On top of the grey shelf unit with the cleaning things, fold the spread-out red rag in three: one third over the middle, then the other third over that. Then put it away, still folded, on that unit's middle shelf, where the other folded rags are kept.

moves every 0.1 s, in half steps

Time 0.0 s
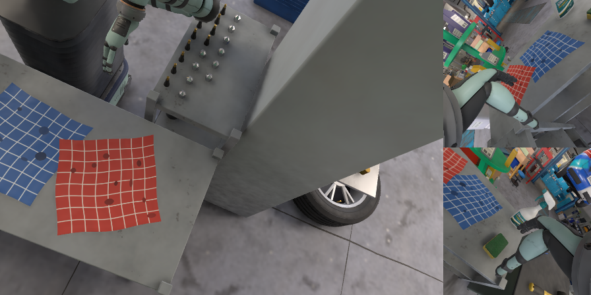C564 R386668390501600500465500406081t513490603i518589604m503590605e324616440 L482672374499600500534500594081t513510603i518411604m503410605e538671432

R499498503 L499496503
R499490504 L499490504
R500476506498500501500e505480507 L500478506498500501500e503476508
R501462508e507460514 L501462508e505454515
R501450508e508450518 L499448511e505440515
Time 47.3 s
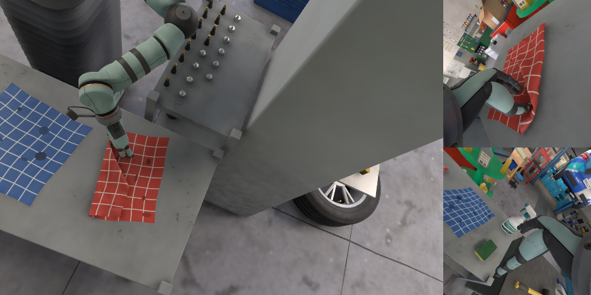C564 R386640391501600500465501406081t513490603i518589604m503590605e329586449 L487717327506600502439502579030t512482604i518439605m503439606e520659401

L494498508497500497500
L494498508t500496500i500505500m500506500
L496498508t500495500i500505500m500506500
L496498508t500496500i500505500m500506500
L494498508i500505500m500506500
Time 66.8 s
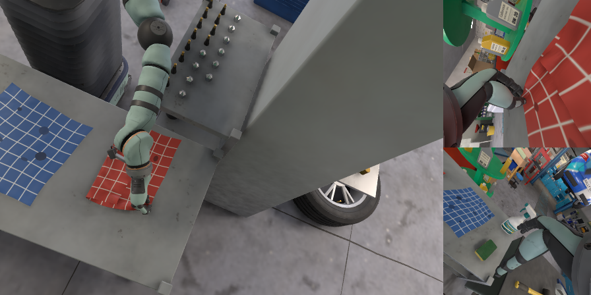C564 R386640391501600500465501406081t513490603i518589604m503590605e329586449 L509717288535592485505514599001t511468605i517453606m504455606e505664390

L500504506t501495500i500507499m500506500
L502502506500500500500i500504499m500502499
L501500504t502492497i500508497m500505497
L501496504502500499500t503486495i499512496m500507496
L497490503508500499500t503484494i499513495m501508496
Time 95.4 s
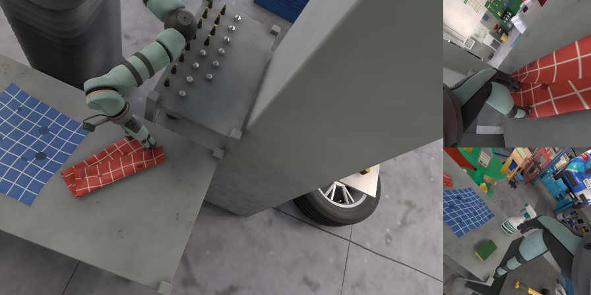C564 R386640391501600501465501406081t513490603i518589604m503590605e329586449 L500717333507600501410506543049t512493604i518431606m504432606e521666403

L504500501t501526497m500486500
L504500501t501519496
L504498499t501509498
L504496501500500500500t500498501m500501500
L504496501t500485504i500503500m500503499
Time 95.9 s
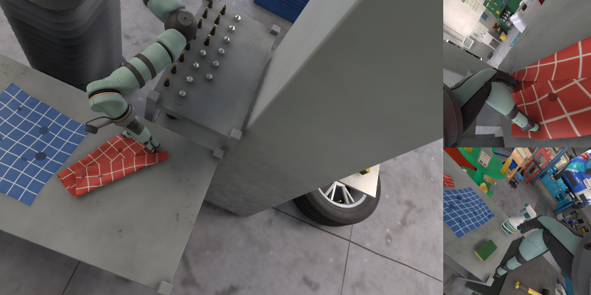C564 R386640390501600501465501406081t513490603i518589604m503590605e329586449 L501718333506600502410505543079t513513602i518421606m504422606e521666403

L504496501t500478505i500506501m500505500
L506498500501500502500t500478504i500508501m500504500
L506500500t500485502i500505500m500503500
L506502498t500493501i500501500m500501500
L506502498t501499500i500498500
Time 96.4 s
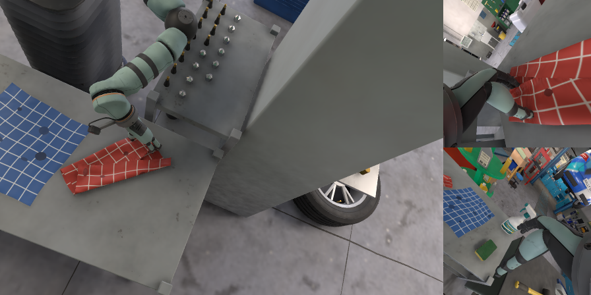C564 R386640391501600500465501406081t513490603i518589604m503590605e329586449 L503717332505600503410503543055t511495606i518428606m504426605e521665403

L506502500t501500499i500498499
L506502500t501501499i500498499
L506502500i500498499m500499500
L506500500i500499500m500501500
L506500500500500500500
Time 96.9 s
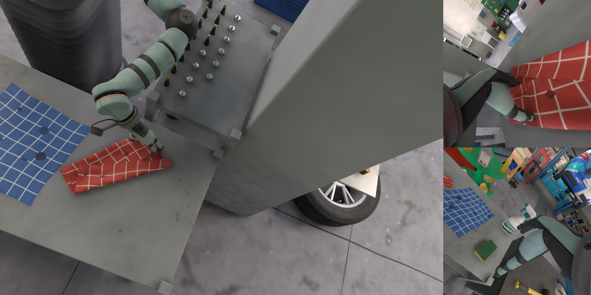C564 R386640391501600501465501406081t513490603i518589604m503590605e329586449 L504717331504600503410503543061t512499604i518426605m504426605e521665404

hold
Lt501498500
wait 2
L502490499t501494501i500503500m500501500
L503482497499502498500t501489501i500506500m500503500
L508478493499514498500t501486500i500508500m500505500
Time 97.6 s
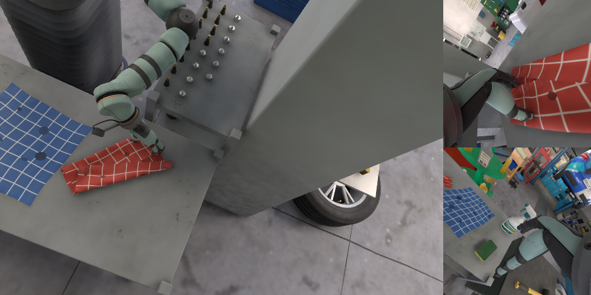C564 R386640390501600501465501406081t513490603i518589604m503590605e329586449 L505716331504600503410503544054t512495605i518428605m504428605e522664404

L513476489499528498500t501488499i500507499m500505499
L518478485498534501500t501489498i500507499m500506499
L524480483498536501500t500504500i500497500m500499500
L528486482500536500500
L521492486500528500500t499508501
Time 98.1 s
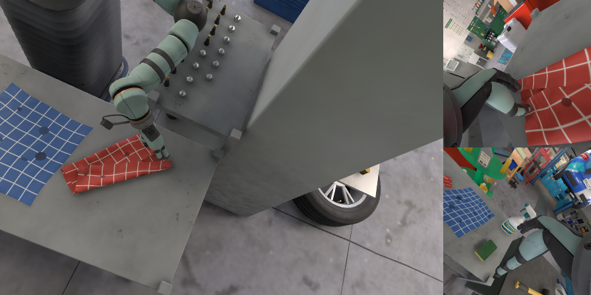C564 R386640391501600500465501406081t513490603i518589604m503590605e329586449 L511712326505600501427503569042t513487604i518432605m504432605e526660408

hold
hold
L513496494500514500500
L527498486500528500500
L529500486500532500500
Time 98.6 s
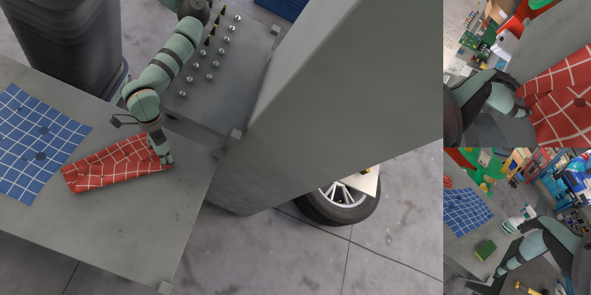C564 R386640390501600501465501406081t513490603i518589604m503590605e328586449 L515712323505600501440503580047t513490605i518431605m504431605e528658410

L525502487500532500500
L521504488500532500500
L516506490500528500500
L510510492498516501500
L508516493
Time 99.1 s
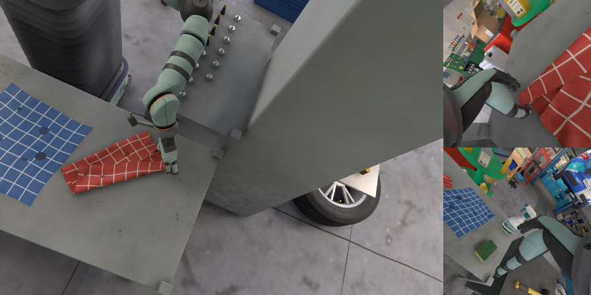C564 R386640390501600501465501406081t513490603i518589604m503590605e328586449 L521715319505600499461502592047t513490605i518431605m504431605e530658412

L506514494
L506506494
L507500491
L505498490
L506496487
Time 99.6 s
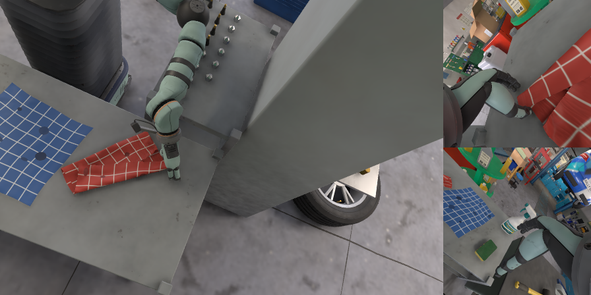C564 R386640390501600501465501406081t513490603i518589604m503590605e328586449 L523717316505600499462503592047t512491605i518431605m504431605e528661410

L506496485
L505496484
L506496485
L503496490
hold
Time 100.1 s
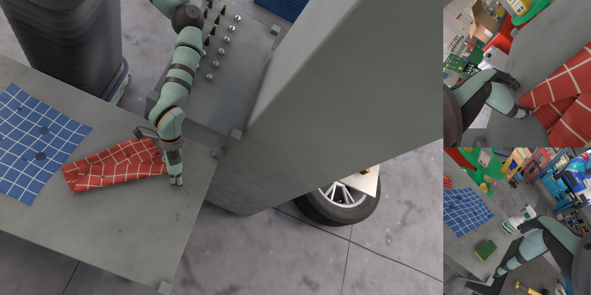C564 R386640390501600501465501406081t513490603i518589604m503590605e328586449 L524717311505600499462503592048t512491605i518431605m504431605e525663407

hold
hold
L498496507501500502500t500494500i500505500m500505500
L496496508501500504500
L496496508i500505500m500505500
L496496508t500495500i500505500m500505500
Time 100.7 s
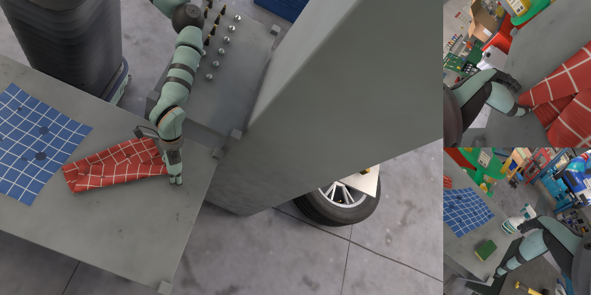C564 R386640390501600501465501406081t513490603i518589604m503590605e328586449 L524717312503600500462501592038t512486605i518435605m504435605e525663407

L497496510t500495500i500505500m500505500
L497496510i500505500m500505500
L497496510t500495500i500505500m500505500
L496496508t500495500i500505500m500505500
L496496508499500503500t500495500i500505500m500505500
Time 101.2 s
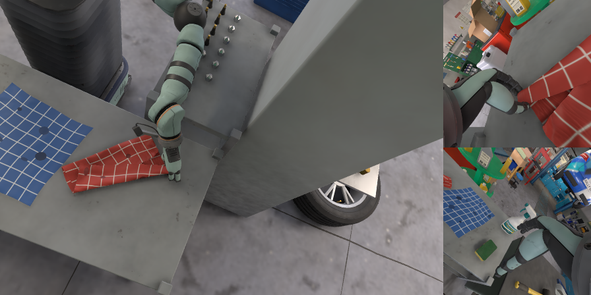C564 R386640390501600501465501406081t513490603i518589604m503590605e328586449 L523717314503600500462501592024t513480605i518443605m504443605e526662409

L496496508t500495500i500505500m500505500
L497496510501500502500t500495500i500505500m500505500
L497496510501500502500t500494500i500505500m500505500
L496494508t500494500i500505500m500505500
L496494508t500494500i500506500m500505500
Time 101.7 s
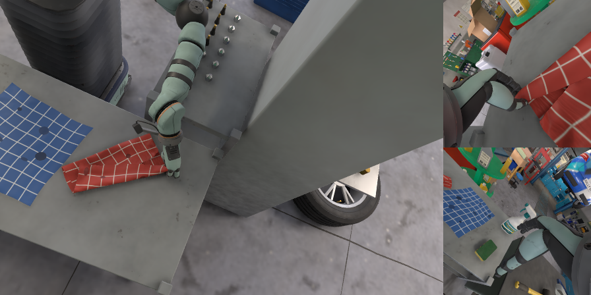C564 R386640390501600501465501406081t513490603i518589604m503590605e328586449 L523717315501600500462501592009t513472605i518450606m504450605e527662410

L496496508t500494500i500506500m500505500
L496496508t500494500i500506500m500505500
L496494508t500494500i500506499m500505500
L498494507t500493499i500507498m500505500
Li500507498m500506500
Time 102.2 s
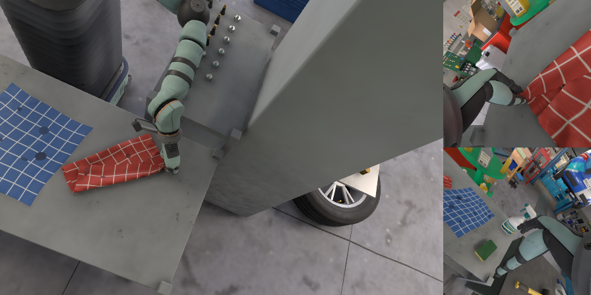C564 R386640390501600501465501406081t513490603i518589604m503590605e328586449 L522717317501600500461501592000t512468606i518455606m504457606e528661411

L499494504i499504499m500502499
L498490505t501487496i499507497m500503497
L498486505t501482494i498510496m500504497
L496480508t502480493i498512495m500506497
L495474510t502481494
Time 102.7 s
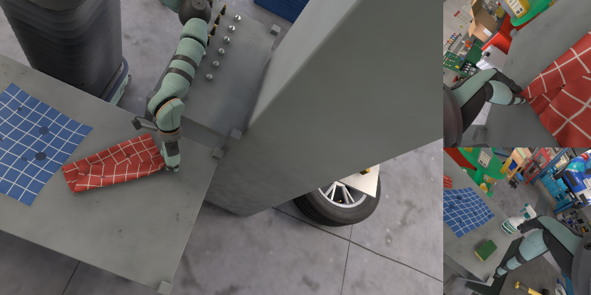C564 R386640390501600501465501406081t513490603i518589604m503590605e328586449 L522715317501600500461501592000t512467606i517455606m503458606e529659412

L493470515
L492472520
L494480515
hold
hold
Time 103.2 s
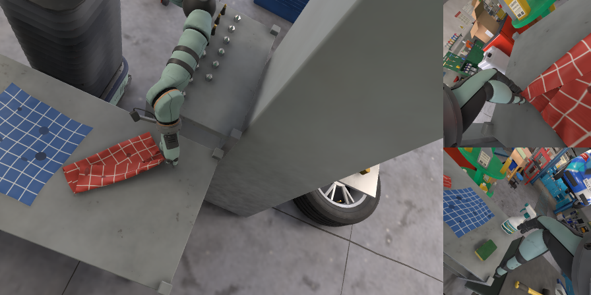C564 R386640391501600501465501406081t513490603i518589604m503590605e328586449 L520710320501600500461501592000t511466606i516455606m503458606e531655414

hold
hold
hold
L498482505
L494470508500498500500
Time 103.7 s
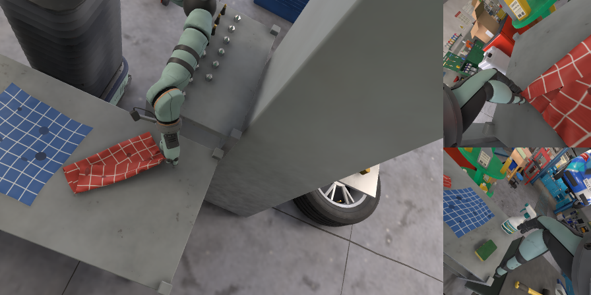C564 R386640390501600501465501406081t513490603i518589604m503590605e328586449 L520708320501600500461501592000t511466606i516455606m503457606e531654414

L491468510500496500500
L489472512500496500500
L486478513500496500500
L482480517500494500500
L481486517500494500500
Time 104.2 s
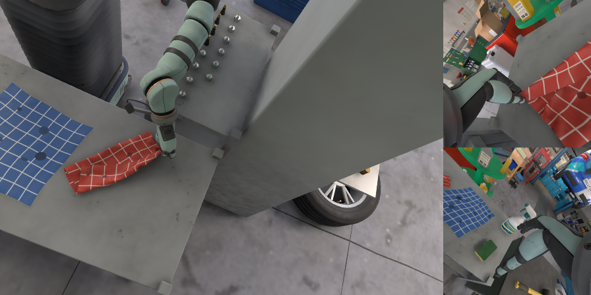C564 R386640390501600501465501406081t513490603i518589604m503590605e328586449 L517703324501600500457501590000t511466606i516455606m503458606e532649415

L481492519500494500500
L482496521500492500500
L481498519500492500500
L487498513
hold
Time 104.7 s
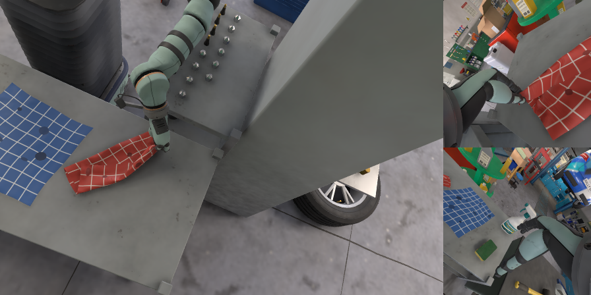C564 R386640390501600501465501406081t513490603i518589604m503590605e328586449 L513703327501600500452501588000t511466606i516455606m503458606e532647416

hold
hold
L498484505509500507500
L496472508519498512500
L495474510524498513500
L492482513524500515500
